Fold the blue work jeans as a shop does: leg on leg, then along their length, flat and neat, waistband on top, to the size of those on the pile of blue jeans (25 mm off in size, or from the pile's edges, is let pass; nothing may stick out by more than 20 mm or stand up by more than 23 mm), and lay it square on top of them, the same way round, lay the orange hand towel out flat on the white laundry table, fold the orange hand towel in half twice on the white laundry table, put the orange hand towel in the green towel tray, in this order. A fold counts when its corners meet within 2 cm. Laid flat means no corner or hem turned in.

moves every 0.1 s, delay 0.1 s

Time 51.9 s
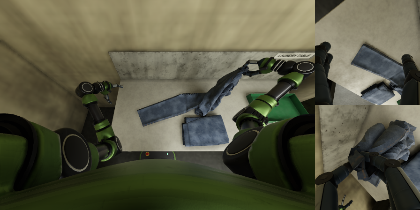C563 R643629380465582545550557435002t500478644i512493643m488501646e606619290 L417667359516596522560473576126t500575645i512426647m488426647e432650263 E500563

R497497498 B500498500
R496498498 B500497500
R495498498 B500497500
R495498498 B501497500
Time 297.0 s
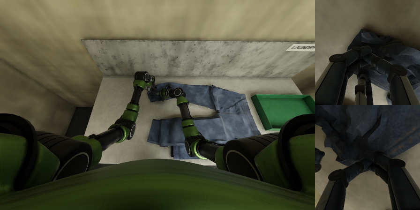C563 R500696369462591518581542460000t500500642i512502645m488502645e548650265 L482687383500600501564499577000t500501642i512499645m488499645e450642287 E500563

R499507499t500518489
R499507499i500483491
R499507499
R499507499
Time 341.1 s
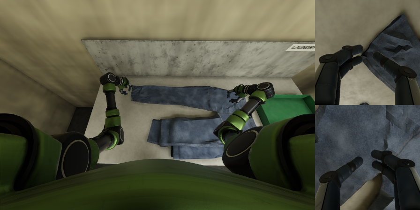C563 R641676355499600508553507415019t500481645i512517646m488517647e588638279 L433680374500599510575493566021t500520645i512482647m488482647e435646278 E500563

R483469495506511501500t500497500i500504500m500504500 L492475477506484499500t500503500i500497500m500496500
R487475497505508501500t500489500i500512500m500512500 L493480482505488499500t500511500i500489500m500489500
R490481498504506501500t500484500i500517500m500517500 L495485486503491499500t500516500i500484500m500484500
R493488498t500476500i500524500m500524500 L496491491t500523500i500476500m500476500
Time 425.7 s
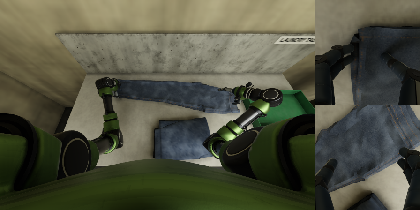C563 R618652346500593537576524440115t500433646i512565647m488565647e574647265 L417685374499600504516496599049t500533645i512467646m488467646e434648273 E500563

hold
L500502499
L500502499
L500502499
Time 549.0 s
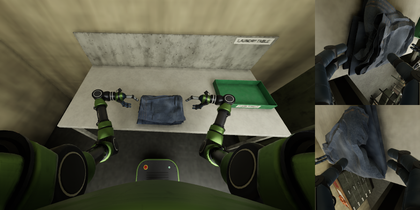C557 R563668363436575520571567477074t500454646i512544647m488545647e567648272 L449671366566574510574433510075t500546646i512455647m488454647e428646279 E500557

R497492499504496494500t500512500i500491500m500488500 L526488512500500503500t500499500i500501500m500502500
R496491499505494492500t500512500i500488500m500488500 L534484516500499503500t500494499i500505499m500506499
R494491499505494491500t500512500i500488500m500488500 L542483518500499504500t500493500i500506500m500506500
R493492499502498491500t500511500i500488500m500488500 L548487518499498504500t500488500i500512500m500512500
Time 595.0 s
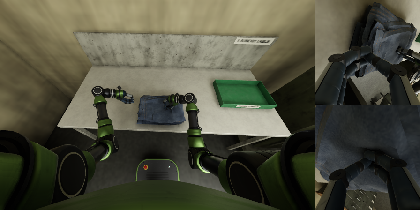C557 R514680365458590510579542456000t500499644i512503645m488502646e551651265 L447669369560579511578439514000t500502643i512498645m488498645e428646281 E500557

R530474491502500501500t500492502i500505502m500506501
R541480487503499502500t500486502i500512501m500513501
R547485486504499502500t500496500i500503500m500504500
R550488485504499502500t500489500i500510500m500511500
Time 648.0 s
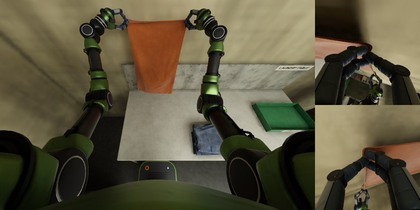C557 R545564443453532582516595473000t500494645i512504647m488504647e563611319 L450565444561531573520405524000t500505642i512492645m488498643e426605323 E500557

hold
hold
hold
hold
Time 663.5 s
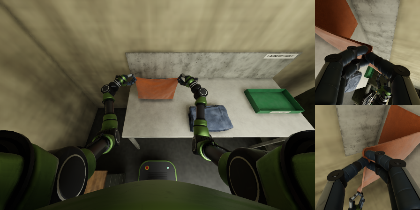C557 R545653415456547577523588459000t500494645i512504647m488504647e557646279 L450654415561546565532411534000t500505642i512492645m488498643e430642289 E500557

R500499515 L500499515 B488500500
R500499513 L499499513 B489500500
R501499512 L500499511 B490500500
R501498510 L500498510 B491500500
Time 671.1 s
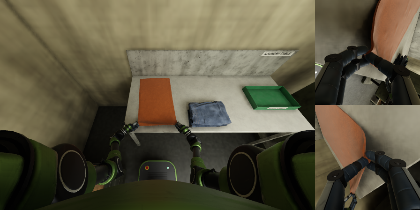C557 R544736346460565565534576444000t500494645i512504647m488504647e550653241 L449738346554565554546424545000t500505642i512492645m488498643e437653253 E500557

R500507492495500497500 L499508492496500505500
R499509491494500496500 L499509491495500505500
R499509491494500496500 L498509491495500505500
R500509492495500497500 L499508492495500505500
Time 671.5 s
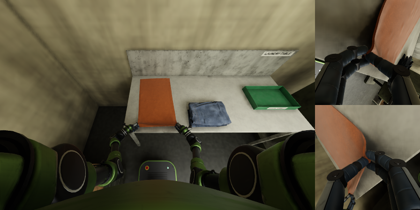C557 R544738344462570561536572441000t500494645i512504647m488504647e549653240 L449740344551569551549428548000t500505642i512492646m488498643e437653252 E500557

R500507493496500498500 L499506493496500504500
R500505495497500498500 L499504495
R500503496 L499502496499500502500
hold
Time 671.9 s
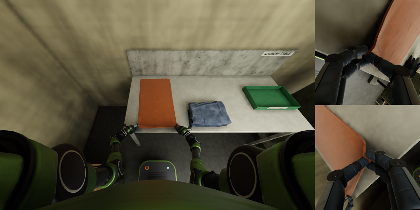C557 R543741342464574557539567437000t500494645i512504647m488504647e549653239 L449743342548573548553432551000t500505642i512492646m488498643e438653250 E500557

hold
hold
hold
R500498500t500518490m500484492 L501498501
R499497501t500513493i500490494m500489494 L502497502t500494497i500508496m500501499
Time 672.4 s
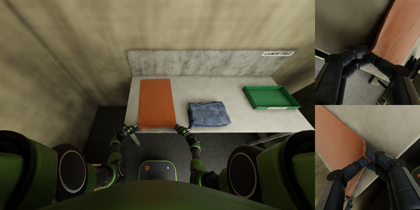C557 R543742341465575557539567437000t500494645i512504647m488504647e549653239 L449743341548574547553433552000t500505642i512492646m488498643e438653250 E500557

R499496502t500497498i500504498m500504498 L502496503t500506501i500497500m500491502
R499495502t500497500i500504500m500504500 L502495502t500510503i500494501m500488503
R499495502t500487501i500513500m500513500 L503495502t500519503i500485501m500482503
R499495502t500491502i500508501m500508501 L503496502t500511503i500492501m500491502
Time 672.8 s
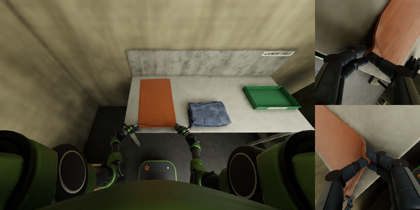C557 R543741342465575557539567437000t500492644i512507646m488507646e549653238 L449742343547574547553433552001t500509643i512490646m488493645e439653249 E500557

R499496502t500486501i500514500m500514500 L504496502t500512501i500489500m500488501
R499496502t500488500i500512500m500513500 L503496502i500493500m500492500
R499497502t500491500m500510500 L503497501
Rm500505500
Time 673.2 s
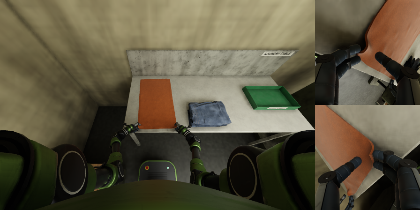C557 R543739343465575557539567437025t500478646i512520646m488520647e549653238 L450741344547574547553433552029t500524646i512478647m488479647e439653249 E500557

Li500499500
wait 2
R500499499
hold
L500500500
hold
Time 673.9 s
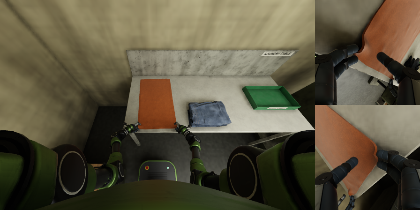C557 R542739343465575557539567437034t500474646i512525646m488525647e549653238 L451741344547574547553433552034t500526646i512475647m488475646e439653249 E500557

hold
hold
R502499496 L498500497500499500500
R504499493 L495499494
R507498488 L491499490
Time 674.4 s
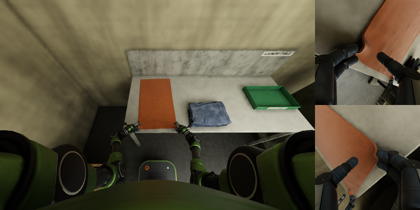C557 R543739343465575557539567437034t500474646i512525646m488525647e549653238 L451741344547574548553433552034t500526646i512475647m488475646e439653249 E500557

R510497484 L488498487
R512494479 L484495483
R514491477 L482491481
R513484480 L482485482
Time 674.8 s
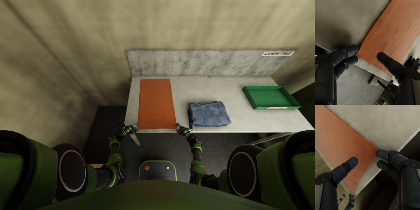C557 R545738339465575557539567437034t500474646i512525646m488525647e547653235 L447741340547574548553433552034t500526646i512475647m488475646e440654247 E500557

R511478484 L485479485
R508472491 L488473491
R505469497499499499500 L493470496499500500500
R503467503498498499500 L497469502499500501500
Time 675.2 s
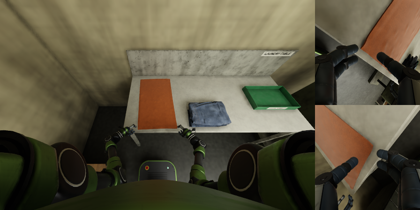C557 R549732333465575557539567437034t500474646i512525646m488525647e543652229 L442735336547574548553433552034t500526646i512475647m488475646e443653242 E500557

R502467507498496499500 L499469506498500501500
R500468509498496499500 L500468508498500502500
R500469511498496499500 L501468508498500502500
R499469512498496498500 L501467508
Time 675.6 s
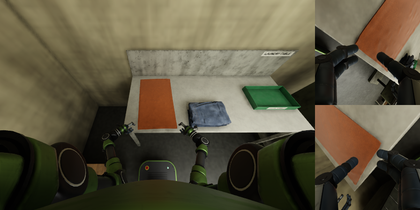C557 R550722335464576554542565436034t500474646i512525646m488525647e541651226 L441725337546576546554435553034t500526646i512475647m488475646e445653238 E500557

R499469512498496499500 L501468508499500501500
R499472510499496499500 L501472507499500501500
R499476507499497499500 L501476506499500501500
R499481505499498499500 L500481504499500501500
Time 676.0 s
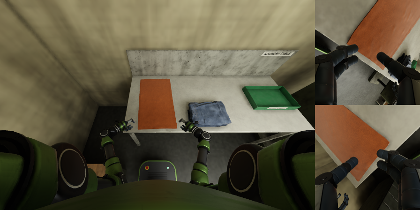C557 R549712339463578550546562437034t500474646i512525646m488525647e542651226 L441715340545577545555437555034t500526646i512475647m488475646e446653235 E500557

R500486504499498499500 L500485503499500501500
R500491502 L500490502
hold
hold
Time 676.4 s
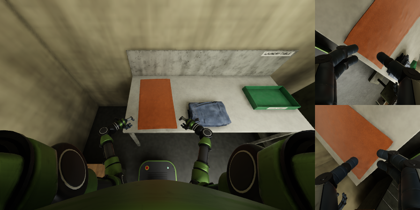C557 R549707341463579548548561437034t500474646i512525646m488525647e543652227 L441709341544578544556438555034t500526646i512475647m488475646e446653235 E500557

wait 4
R500500500
hold
R500500500
hold
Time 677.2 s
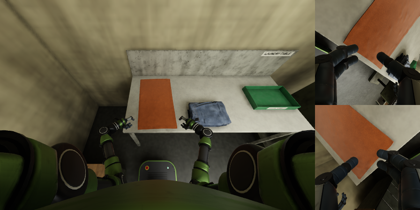C557 R549707341463579548548561437034t500474646i512525646m488525647e543652227 L441709341544578544556438555034t500526646i512475647m488475646e446653235 E500557

hold
R499496504499501500500 L501496504499499501500
R497491509497502499500 L501491509497497502500
R495485517495503497500 L502485517495495503500
R493480524493504496500 L503480524493493504500
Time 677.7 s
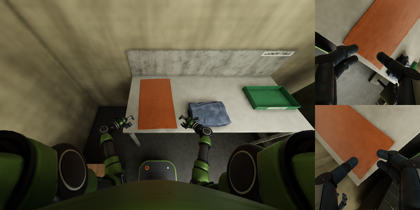C557 R549705343464580547548560436034t500474646i512525646m488525647e543652227 L441708343542580543555440557034t500526646i512475647m488475646e446653235 E500557

R491473533491505495500 L504474532491492505500
R489468540489506494500 L505468537489490506500
R487465545488506493500 L505464542488489507500
R486465547488507493500 L505464544488488507500
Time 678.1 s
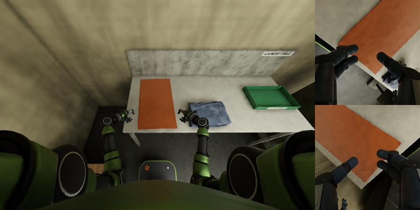C557 R546697354471587540547549427034t500474646i512525646m488525647e548653233 L442700353533587537553450569034t500526646i512475647m488475646e443653239 E500557

R487464547488507493500 L504463545488488507500
R488465547488508493500 L504463544488488507500
R488464546487508493500 L504462544488488507500
R487463546487508493500 L505463544488488507500
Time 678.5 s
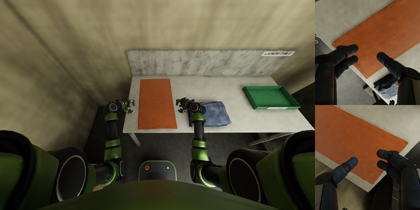C557 R542687369481594529545535418034t500474646i512525646m488525647e552653250 L444688367521594528547465581034t500526646i512475647m488475646e439653252 E500557

R487462546487507494500 L505463544488488507500
R488462546487507493500 L505463544487488507500
R488463546488507493500 L505463544487488507500
R488464545488507493500 L505464543487488507500
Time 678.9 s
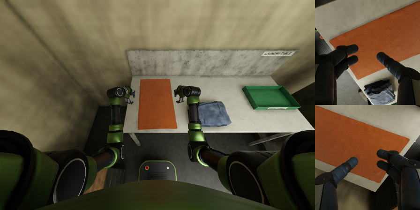C557 R539675384490598515540518410034t500474646i512525646m488525647e551649272 L445677382510598517538481591034t500526646i512475647m488475646e438650272 E500557

R489467540489507494500 L505467539489489507500
R490471534490506495500 L504471533491490506500
R492477526493504496500 L503477525493493505500
R494482519495503497500 L502482518495495504500
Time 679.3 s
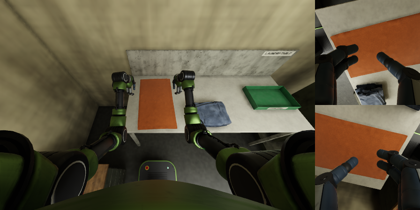C557 R535665396497600503534504406034t500474646i512525646m488525647e548639293 L446667394502600505527495596034t500526646i512475647m488475646e440641291 E500557

R497488511497502498500 L501488510497497502500
L501493504
hold
hold
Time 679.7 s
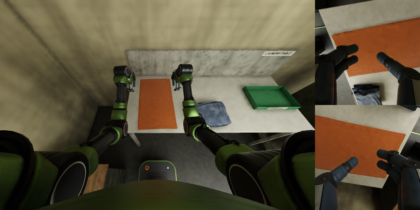C557 R534662401499600499532500405034t500474646i512525646m488525647e546633301 L447663397499600501524499597034t500526646i512475647m488475646e441636299 E500557

hold
hold
B503500500
B508500500
B514500500
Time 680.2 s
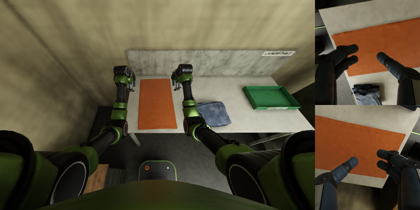C557 R534662401499600499532500405034t500474646i512525646m488525647e546633302 L447663398499600501524499597034t500526646i512475647m488475646e441636300 E500557

B520500500
B526500500
B531500500
B536500500
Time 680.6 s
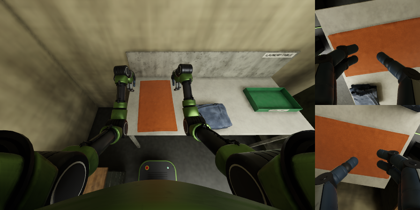C557 R534662402499600500532500405034t500474646i512525646m488525647e546633303 L447663399499600501524499597034t500526646i512475647m488475646e441636301 E500557

B540500500
B543500500
B546500500
L500499499 B549500500
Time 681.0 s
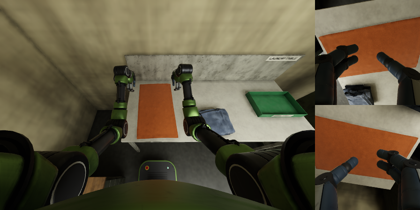C557 R534662401499600499532500405034t500474646i512525646m488525647e546633302 L447663398499600501524499597034t500526646i512475647m488475646e441636300 E500557

B551500500
B553500500
B553500500
R500499499 B553500500
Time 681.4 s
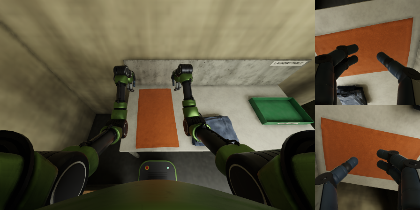C557 R534662401499600499532500405034t500474646i512525646m488525647e546633302 L447663398499600501524499597034t500526646i512475647m488475646e441636300 E500557

B552501500
B550501500
B547500500
B545500500
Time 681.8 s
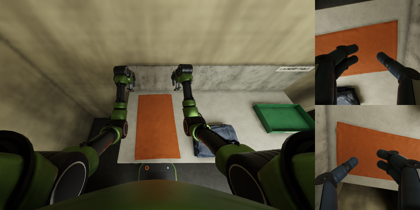C557 R534662401499600499532500405034t500474646i512525646m488525647e546633301 L447663397499600501524499597034t500526646i512475647m488475646e441636299 E500557

B542500500
B538500500
B533500500
B528500500
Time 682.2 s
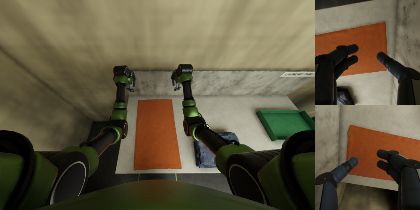C557 R534662400499600499532500405034t500474646i512525646m488525647e546633300 L447663397499600501524499597034t500526646i512475647m488475646e441636299 E500557

B522500500
B517500500
B511500500
hold
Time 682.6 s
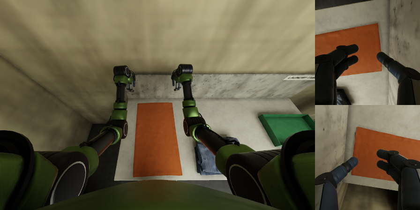C557 R534662400499600499532500405034t500474646i512525646m488525647e546633300 L447663397499600501524499597034t500526646i512475647m488475646e441636298 E500557

hold
hold
hold
hold
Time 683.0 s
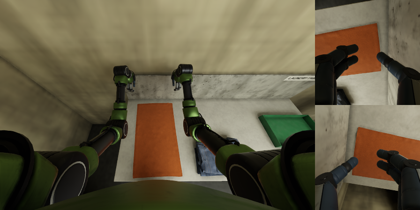C557 R534662400499600499532500405034t500474646i512525646m488525647e546633301 L447663397499600501524499597034t500526646i512475647m488475646e441636299 E500557

hold
R500501500 L500501500
R500503499e500502502 L500503499e500502502
R500507497e500507502 L500507497e500508502
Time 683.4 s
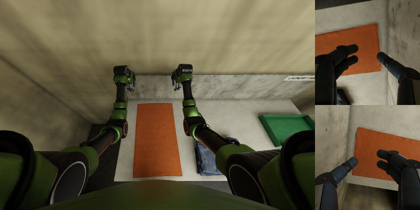C557 R534662401499600499532500405034t500474646i512525646m488525647e546633301 L447663398499600501524499597034t500526646i512475647m488475646e441636299 E500557

R500513497e500514502 L500513497e500514502
R500520498e500520502 L500519498e500520502
R500526499e500524502 L500526499e500524502
R500531500e500526501 L500531500e500527501
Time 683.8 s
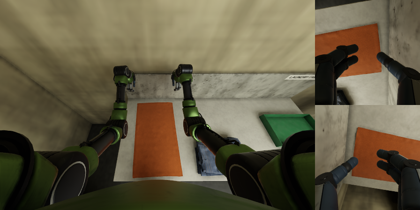C557 R534662401499600499532500405034t500474646i512525646m488525647e546633301 L447663398499600501524499597034t500526646i512475647m488475646e441636300 E500557

R500533499e500527501 L500533499e500527500
R500531499e500527501 L501531499e500527501
R501528498e500527501 L501528498e500527501
R501527498e500527502 L501527498e500527502
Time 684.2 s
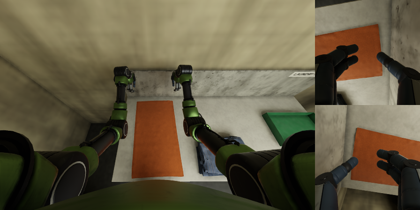C557 R534664401499600499532500405034t500474646i512525646m488525647e546634301 L447665398499600501524499597034t500526646i512475647m488475646e441636299 E500557

R501527498e500527502 L500527498e500527502
R500528499e500527502 L500528499e500527502
R500527499e500526502 L500527499e500527502
R500527499e500526502 L500527499e500526502
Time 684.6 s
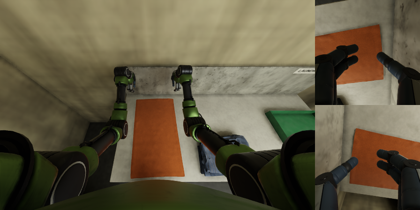C557 R534663401499600499532500405034t500474646i512525646m488525647e546634301 L447665398499600501524499597034t500526646i512475647m488475646e441636299 E500557

R500526499e500526502 L500526499e500526502
R500527499e500526502 L500527499e500526502
R500526499e500526502 L500526499e500526502
R500526499e500526502 L500526499e500526502
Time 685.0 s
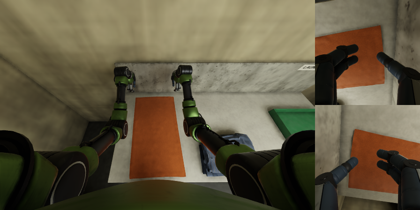C557 R534664401499600499532500405034t500474646i512525646m488525647e546634301 L447665398499600501524499597034t500526646i512475647m488475646e441636299 E500557

R500526499e500526502 L500526499e500526502
R500526498e500526502 L500527499e500526502
R500526498e500526502 L500526499e500526502
R500526498e500526502 L500526499e500526502
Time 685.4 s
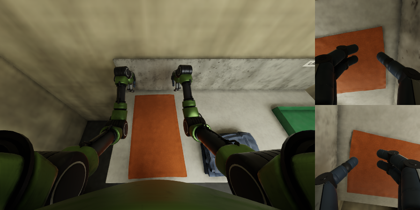C557 R534663401499600499532500405034t500474646i512525646m488525647e546634301 L447665398499600501524499597034t500526646i512475647m488475646e441636299 E500557

R500527499e500526502 L500526499e500526502
R500527499e500526502 L500526499e500526502
R500526499e500526502 L500526499e500526502
R500525499e500526502 L500525499e500526502
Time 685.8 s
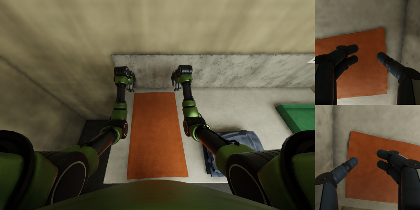C557 R534663401499600499532500405034t500474646i512525646m488525647e546634301 L447665398499600501524499597034t500526646i512475647m488475646e441636299 E500557

R500522499e500525503 L500522499e500526503
R500517499e500522503 L500517499e500522503
R500511499 L500511498
hold
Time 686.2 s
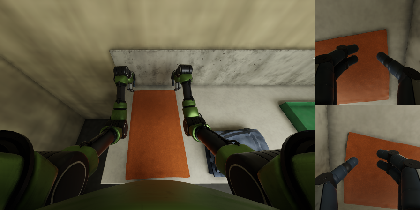C557 R534662401499600499532500405034t500474646i512525646m488525647e546633301 L447664398499600501524499597034t500526646i512475647m488475646e441636300 E500557

L501502498
hold
hold
hold
